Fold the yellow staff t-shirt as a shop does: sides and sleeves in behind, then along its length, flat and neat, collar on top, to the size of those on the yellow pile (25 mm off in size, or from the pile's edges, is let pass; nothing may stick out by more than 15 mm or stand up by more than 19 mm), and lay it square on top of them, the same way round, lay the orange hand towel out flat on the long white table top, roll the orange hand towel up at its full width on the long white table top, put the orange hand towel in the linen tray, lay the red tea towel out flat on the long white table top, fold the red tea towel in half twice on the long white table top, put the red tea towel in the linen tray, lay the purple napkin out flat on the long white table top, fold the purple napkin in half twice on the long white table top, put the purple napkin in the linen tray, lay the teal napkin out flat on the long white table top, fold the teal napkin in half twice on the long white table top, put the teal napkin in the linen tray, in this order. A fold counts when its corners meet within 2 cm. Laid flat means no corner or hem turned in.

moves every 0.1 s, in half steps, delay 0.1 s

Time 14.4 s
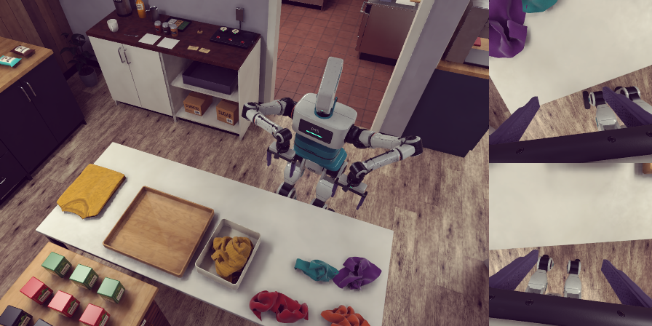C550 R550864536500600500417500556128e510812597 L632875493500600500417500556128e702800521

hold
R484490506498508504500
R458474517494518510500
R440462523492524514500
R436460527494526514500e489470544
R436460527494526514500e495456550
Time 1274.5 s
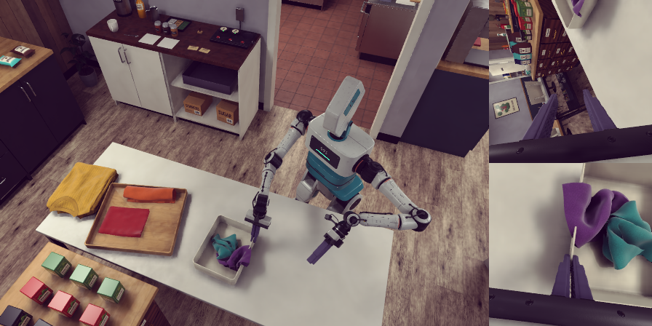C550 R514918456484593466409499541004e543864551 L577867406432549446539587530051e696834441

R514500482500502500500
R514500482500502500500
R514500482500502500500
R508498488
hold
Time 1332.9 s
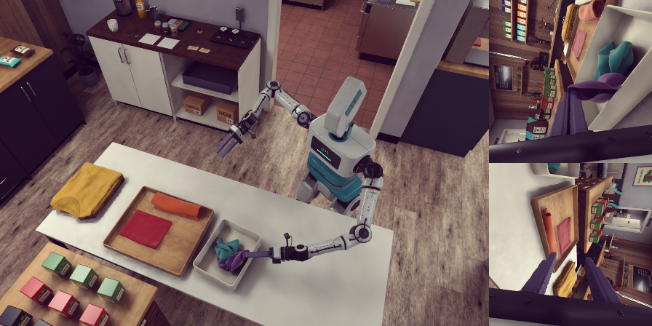C550 R464859560432542439469409472057e545830668 L503887425403524506524592532002e640861438

L494452516498494498500
L494456514498494498500
L494460514498496498500
L492462518498496498500
L492466514498494496500e466366515
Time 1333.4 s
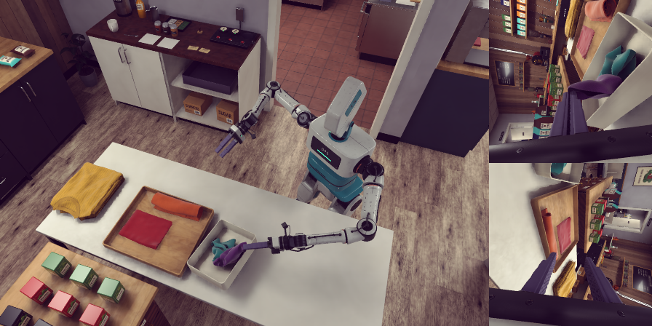C550 R464859560432542439469409472057e545830668 L501875429403525501524592530002e637836435

L496462502496490496500e464376527
L498460504496490496500
L496458506496490494500
L494454510496490494500
L492454510494488496500
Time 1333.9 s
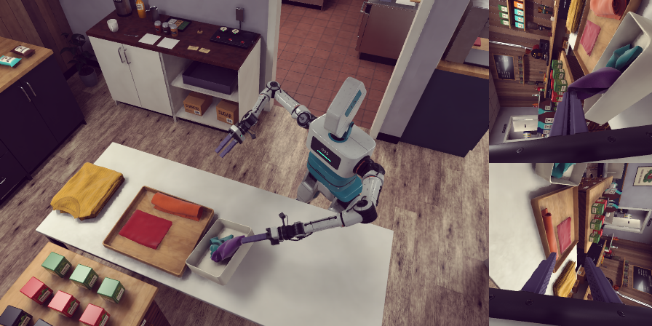C550 R464859560432542440469409472057e545830668 L500864432404528492525592529002e629808444

L492454510494488496500e477432546
L494456508496490496500e491454530
L498474506e496476516
Le500494506
hold
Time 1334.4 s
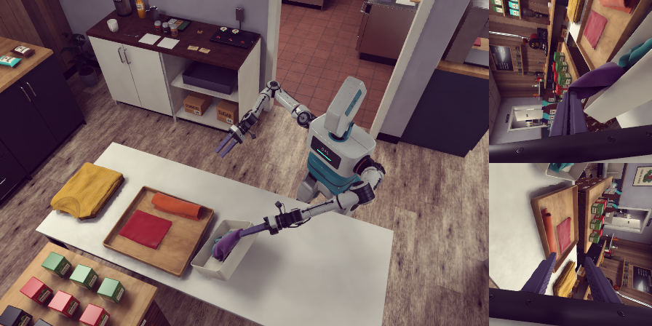C550 R465859561432542439469409472057e545830668 L498854434406530484525593528001e626797452

L500500500500500500500
hold
hold
hold
hold
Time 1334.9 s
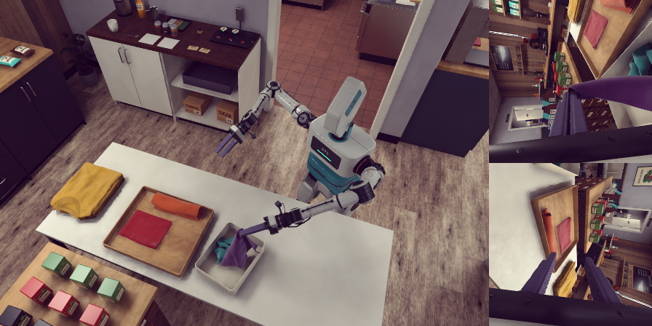C550 R464859561432542439469409472057e545830668 L498854434406530484525593528001e626797452

hold
hold
hold
hold
hold
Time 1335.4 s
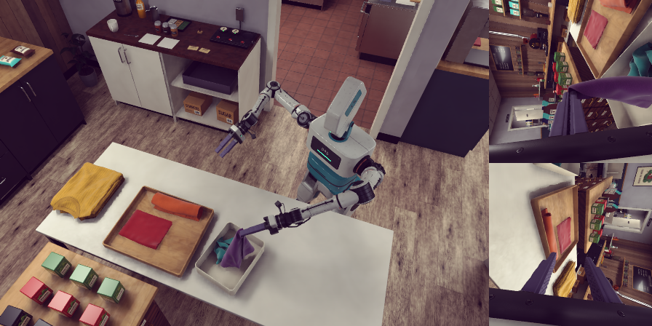C550 R464859561432542439469409472057e545830668 L498854434406530484525593528001e626797452

hold
hold
hold
hold
hold
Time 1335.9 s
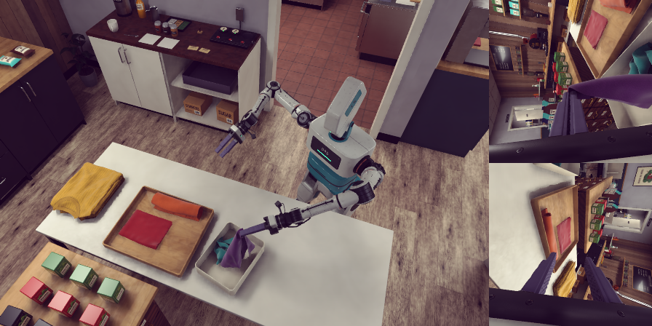C550 R464859561432542439469409472057e545830668 L498854434406530484525593528001e626797452

hold
hold
hold
hold
hold
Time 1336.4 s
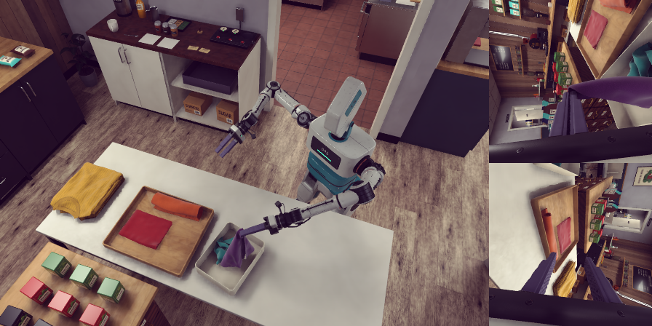C550 R464859561432542439469409472057e545830668 L498854434406530484525593528001e626797452

hold
hold
hold
hold
hold
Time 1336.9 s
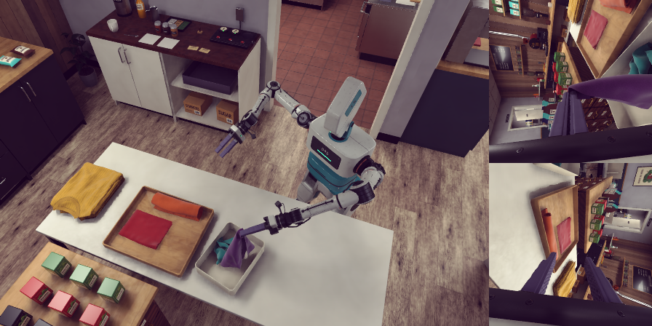C550 R464859561432542439469409472057e545830668 L498854434406530484525593528001e626797452

hold
hold
hold
hold
hold
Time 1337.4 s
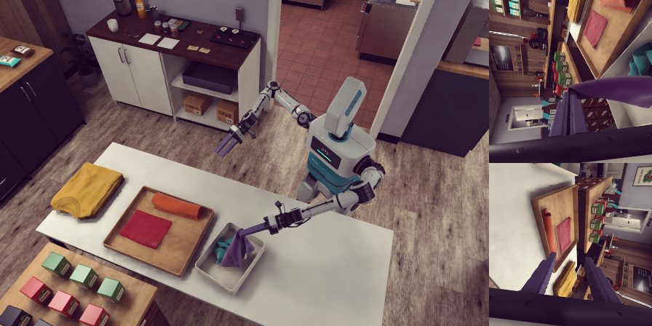C550 R464859561432542439469409472057e545830668 L498854434406530484525593528001e626797452

hold
hold
hold
hold
hold
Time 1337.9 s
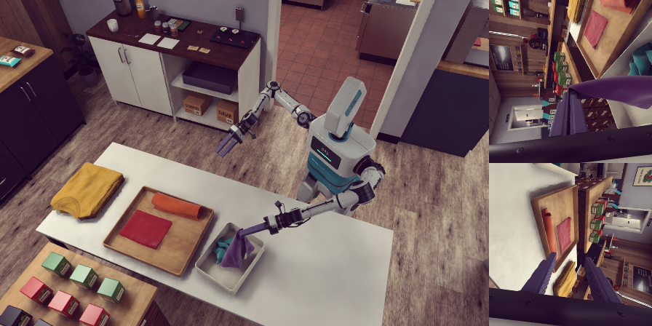C550 R464859561432542439469409472057e545830668 L498854434406530484525593528001e626797452

hold
hold
hold
hold
hold
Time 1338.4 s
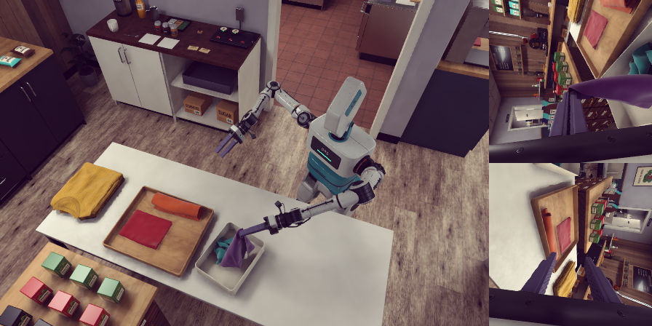C550 R464859561432542439469409472057e545830668 L498854434406530484525593528001e626797452

hold
hold
hold
hold
hold
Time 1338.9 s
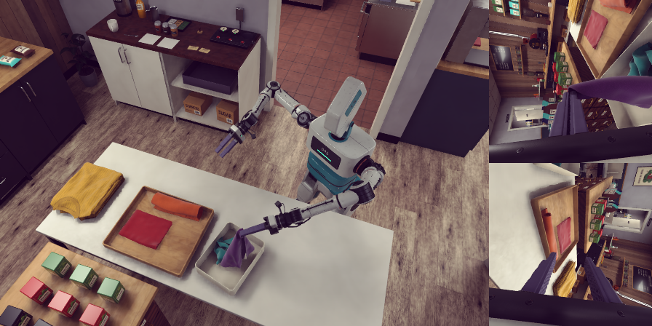C550 R464859561432542439469409472057e545830668 L498854434406530484525593528001e626797452

hold
L489488530500510500500
L479474558502520500500
L479470566502520500500
L481472562500520498500e498498502
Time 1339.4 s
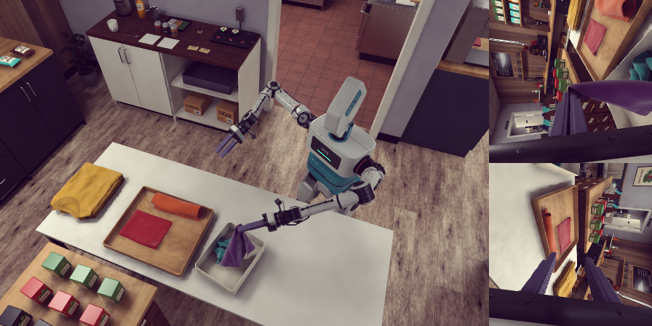C550 R464859561432542439469409472057e545830668 L495851442405530492528592526001e626797451

L483474558498518498500
L487474552498516498500
L491474548498516498500
L493472542496514498500
L495472538494512498500
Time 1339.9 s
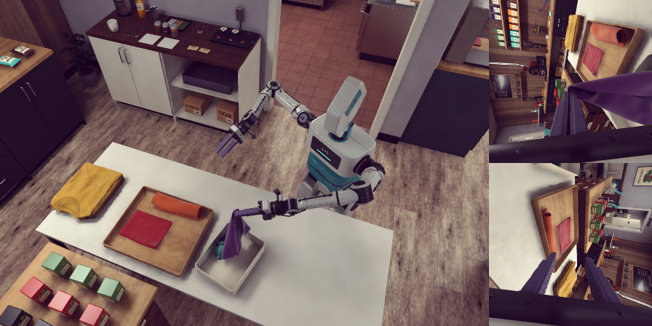C550 R464859561432542439469409472057e545830668 L492843457406533507533592519001e626798451

L495470534494510498500
L494470528494508498500
L494470522494506498500e498496504
L496470516494504498500
L496468512492502498500
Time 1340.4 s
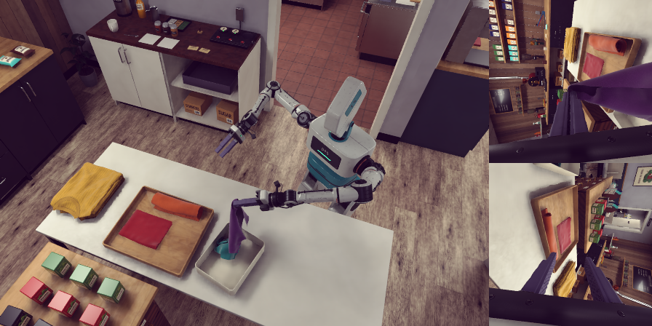C550 R464859561432542439469409472057e545830668 L490835464407535512536593511001e625796453

L498466508492500498500
L498464502492500500500
L500464496492498500500
L500462492492496500500
L500460488492492502500
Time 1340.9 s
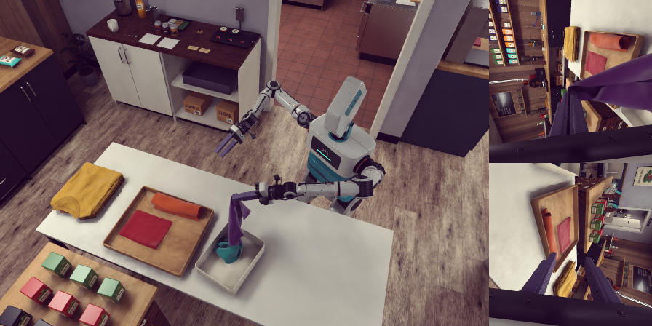C550 R464859560432542439469409472057e545830668 L490825465407536508537593505001e626790457

L500458484492490502500
L500456480492490502500
L502454474492488504500e506478520
L503452470494486504500
L505448468494486506500e508478518
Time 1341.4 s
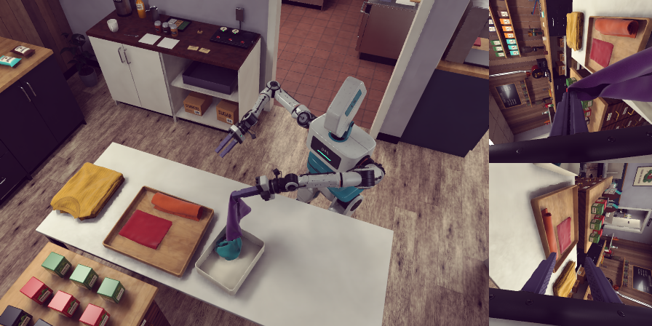C550 R464859561432542439469409472057e545830668 L490814460406534497534594501001e627783464

L507446464494484506500e510480516
L509446460496482508500e510480518
L511442458496482510500e510480518
L513440456496480510500e510482516
L517440454498478510500e510486514
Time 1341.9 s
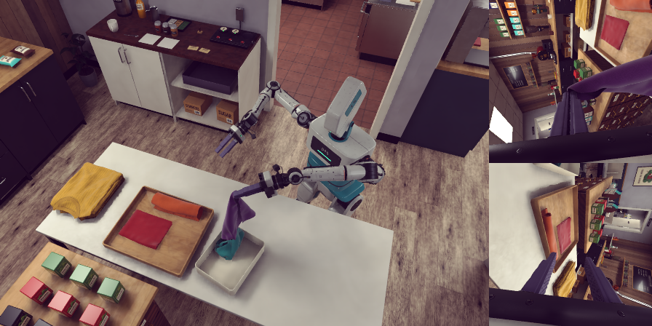C550 R464859561432542439469409472057e545830668 L493798449406527481527596502001e630778467

L519438452498478510500e512488510
L523438450498478512500e512492502
L525438450500478514500e512496496
L517460468500486508500
hold
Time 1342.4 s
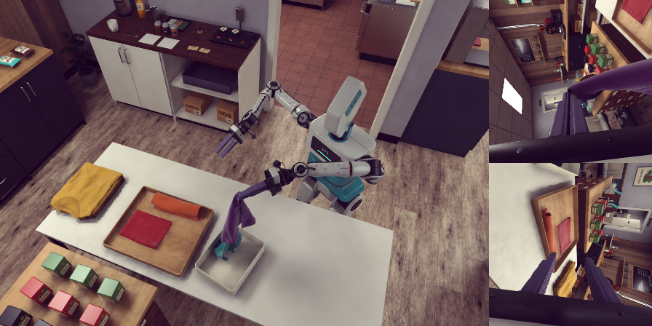C550 R465859561432542439469409472057e545830668 L498782436409517462516599506001e633776468

hold
L498502500500500502500
L500500500
hold
hold
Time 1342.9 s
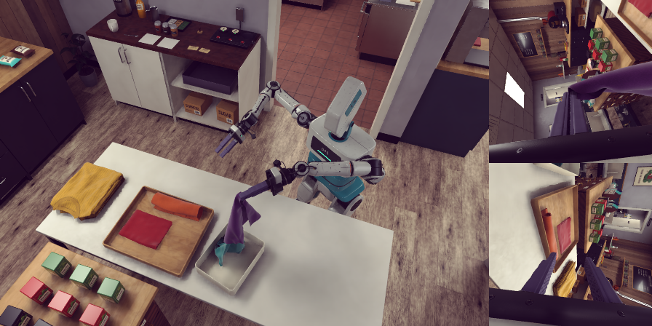C550 R464859561432542439469409472057e545830668 L499782436409516461515599506001e633776468

hold
hold
hold
hold
hold
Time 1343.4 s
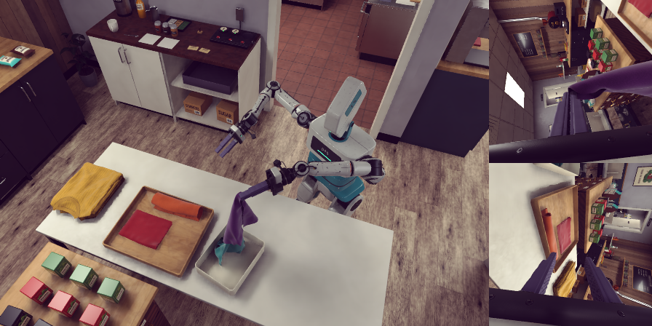C550 R464859561432542439469409472057e545830668 L499782436409516461515599506001e633776468

hold
hold
hold
hold
hold
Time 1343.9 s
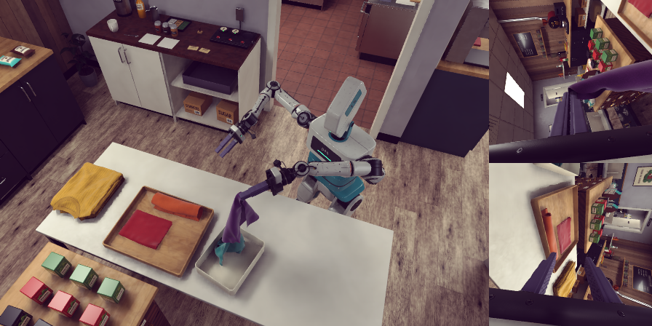C550 R464859561432542439469409472057e545830668 L499782436409516461515599506001e633776468

hold
hold
hold
hold
hold
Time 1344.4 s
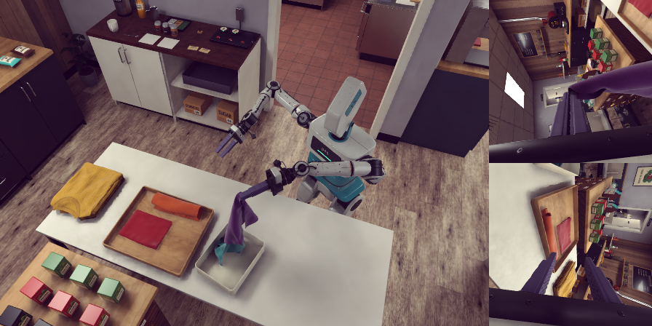C550 R464859561432542439469409472057e545830668 L499782436409516461515599506001e633776468

hold
hold
hold
hold
hold
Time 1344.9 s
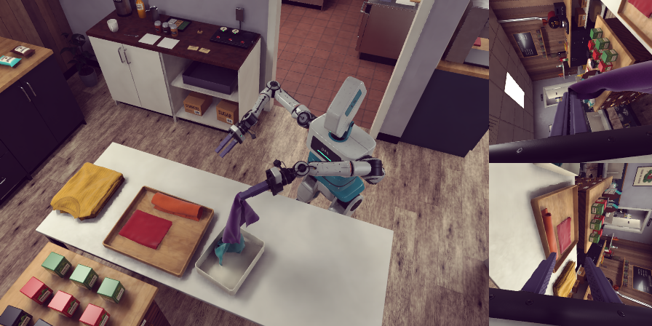C550 R464859561432542439469409472057e545830668 L499782436409516461515599506001e633776468

hold
hold
hold
hold
hold
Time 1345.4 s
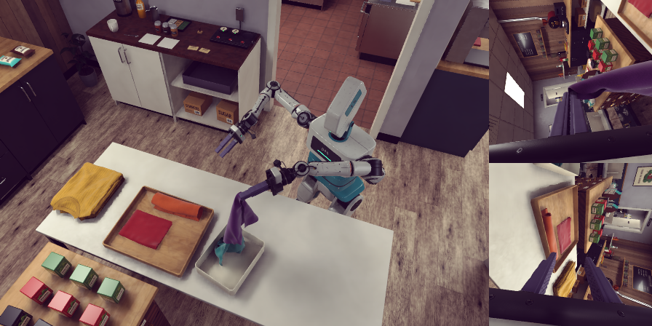C550 R464859561432542439469409472057e545830668 L499782436409516461515599506001e633776468

hold
hold
hold
hold
hold
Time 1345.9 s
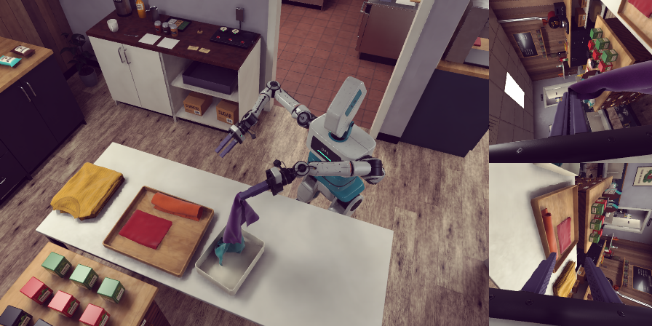C550 R464859561432542439469409472057e545830668 L499782436409516461515599506001e633776468

R517506470498496500500
R533510439498492502500
R539514427498490502500
R539514427496490502503
R541512429496490504500
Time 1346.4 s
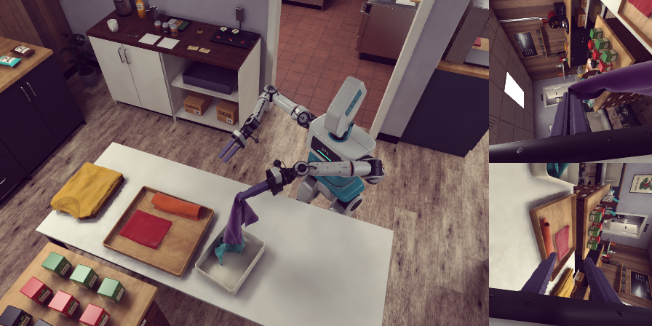C550 R471862548436540435472408471057e538840662 L499782436409516461515599506001e633776468

R541512429498492502500
R541512429498490502500
R541510429496490502494
R541510429496490502500
R541512429498490502500
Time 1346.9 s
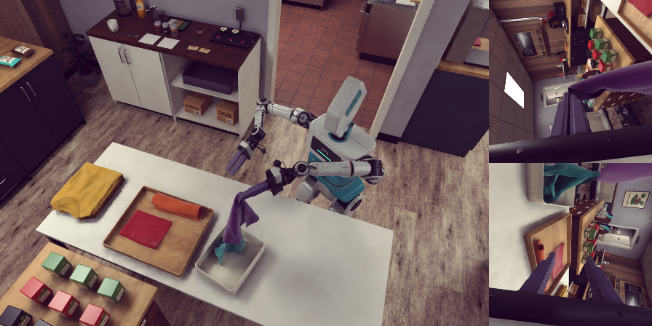C550 R482865528441537428476407472060e529855649 L499782436409516461515599506001e633776468

R539512429498490502500
R539514429496492502500
R539512429496492502500
R539512429498490502500
R539512429498490504500
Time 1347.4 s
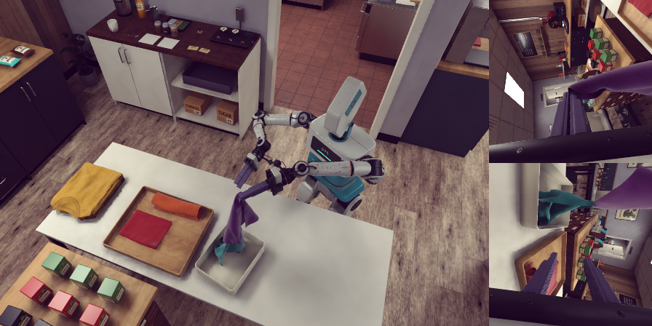C550 R493868509447534422480406472054e525867631 L499782436409516461515599506001e633776468

R541512431496490502497
R543514431496490502507
R539512435498490502500
R523508462
R508502488
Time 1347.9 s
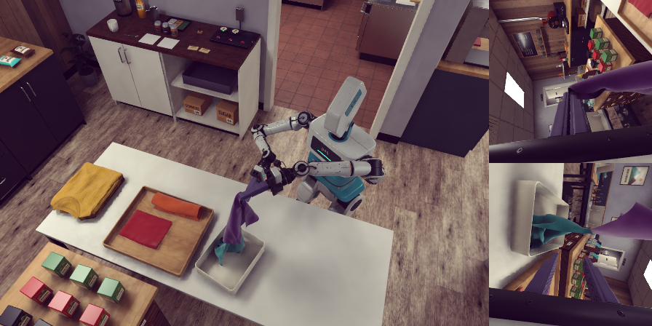C550 R503872490453531417485405473051e524875616 L499782436409516461515599506001e633776468

hold
hold
hold
hold
hold
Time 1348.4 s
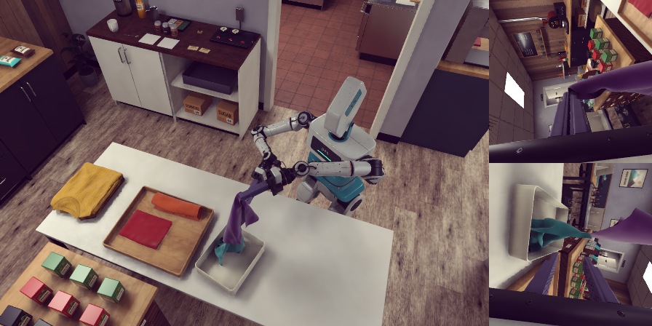C550 R504872490453531417485405473051e524875616 L499782436409516461515599506001e633776468

hold
hold
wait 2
R498506494492502486507
R494512486486506472515
R494514484483508466500
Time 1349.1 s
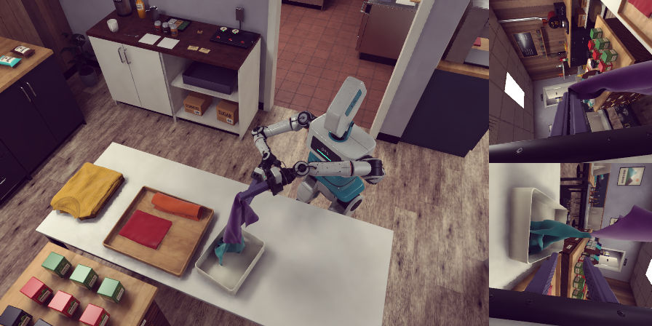C550 R503873488455531416475406478054e525877615 L499782436409516461515599506001e633776468

R494510484483506468519
R494512484483506468500
R494512484483508466507
R496512484483508466500
R494512484485506468507
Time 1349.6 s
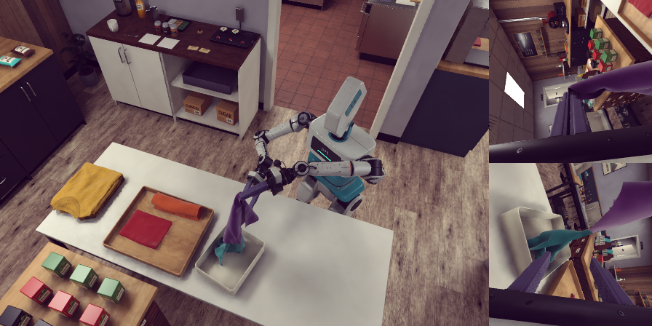C550 R502876484459531414445416496080e529882612 L499782436409516461515599506001e633776468

R494510484485506468500
R494510484483506468508
R494510484483506468500
R494510484483508466507
R494512484483508466500
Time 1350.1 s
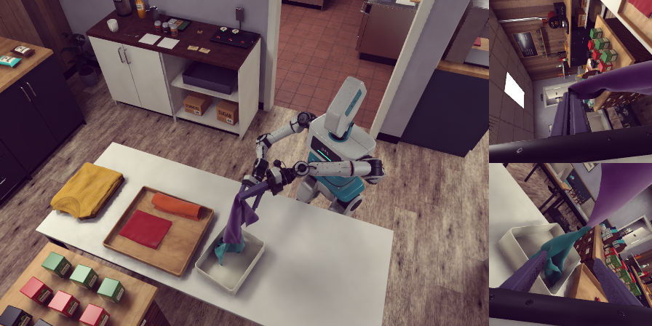C550 R500879479463530412422438511102e533887608 L499782436409516461515599506001e633776468

R494510484483506468507
R494510486485506468500
R494510484485508468505
R490512470485508468500
R485512456486506470505
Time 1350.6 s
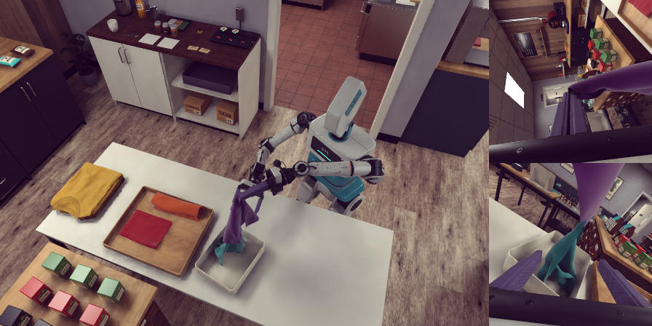C550 R498883474467528410408468524114e537892602 L499782436409516461515599506001e633776468

R481508450486506472500
R481510452486506472505
R483510452486506472500
R485510454488506474500
R490506472492504484500
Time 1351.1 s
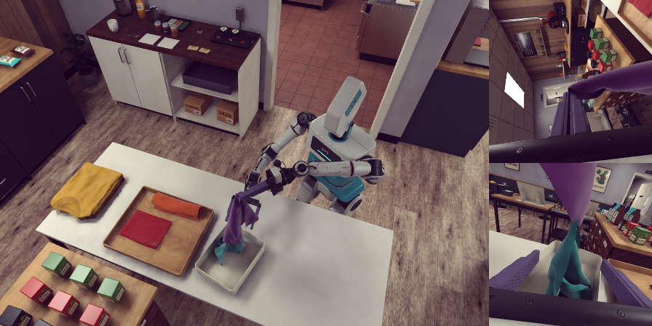C550 R493885460469524408405496531124e540893589 L499782436409516461515599506001e633776468

hold
hold
R500500502500500500500
hold
hold
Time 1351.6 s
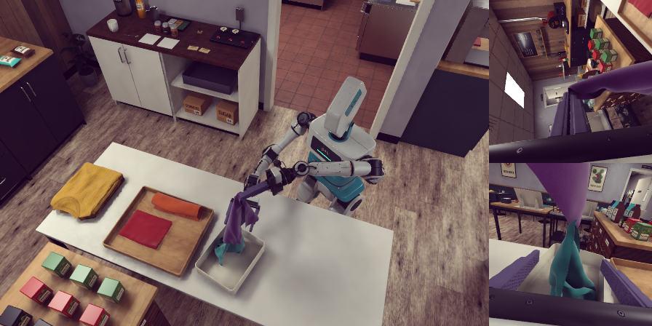C550 R493885459469524408405499532124e541893588 L499782436409516461515599506001e633776468

hold
hold
hold
hold
R494504476500500500495
R487506454500500500490
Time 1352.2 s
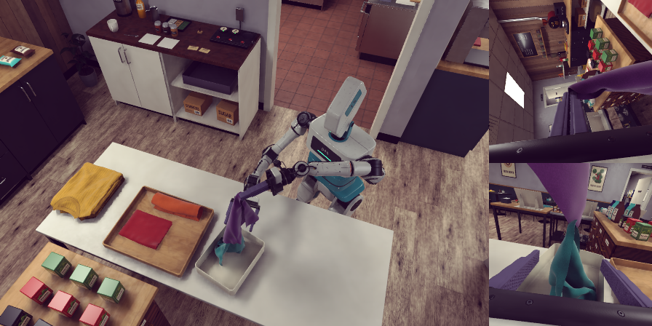C550 R492886457469524408405499532124e541892586 L499782436409516461515599506001e633776468

R485506446
R483508448500500500484
R483508448
R483506446500500500495 L500500500
R485506446
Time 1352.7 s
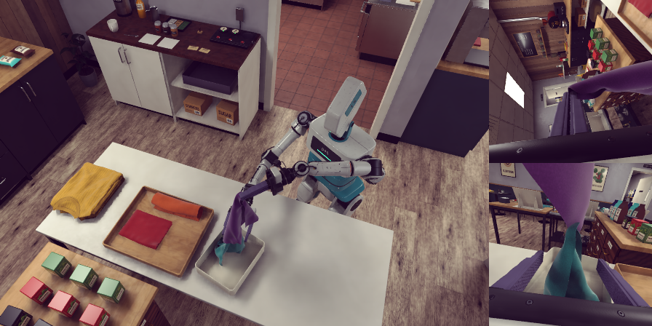C550 R487888443469524408405499532103e539884573 L499782436409516461515599506001e633776468

R485506450
R492504470
hold
hold
R500500500500502500474
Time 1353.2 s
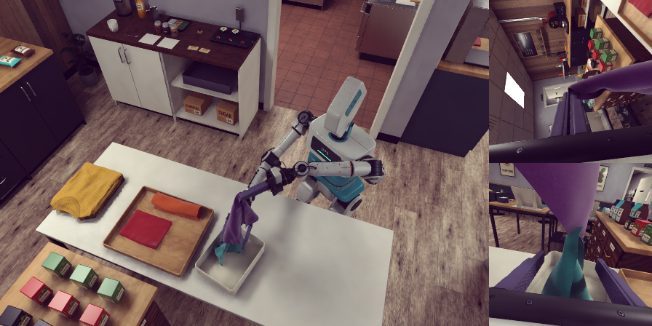C550 R485889436469524408405499532103e539878566 L499782436409516461515599506001e633776468

hold
hold
hold
hold
hold
